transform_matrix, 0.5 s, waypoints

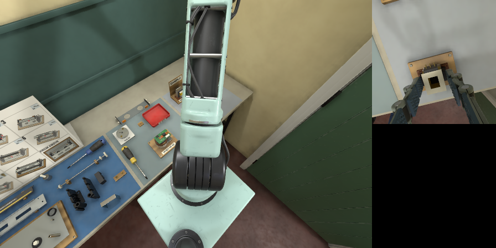R 277 -337 69, 0 0 -100, 2 -100 0, 48. Base. Camera -29 89 744, 39 -35 -85, -67 -74 0
matrix: 1.000 0.017 -0.003 0.277 0.017 -1.000 -0.002 -0.337 -0.003 0.002 -1.000 0.069; gripper: 0.048
base: 0.000 0.000 0.000

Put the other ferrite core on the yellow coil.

matrix: 1.000 0.030 -0.004 0.279 0.030 -1.000 -0.001 -0.332 -0.004 0.001 -1.000 0.102; gripper: 0.053
